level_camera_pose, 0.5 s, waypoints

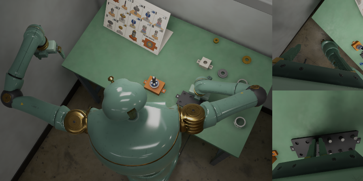R 205 1662 537, 0 100 0, 91 0 -42, 10. L -539 1298 657, 0 100 0, 100 0 0, 110. Base. Camera 2548, -9 94 34, 100 9 0
R551915384500600500591500458010 L365824414500600500600500500110 B500500500

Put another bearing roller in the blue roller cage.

R545906388500600500592500460000
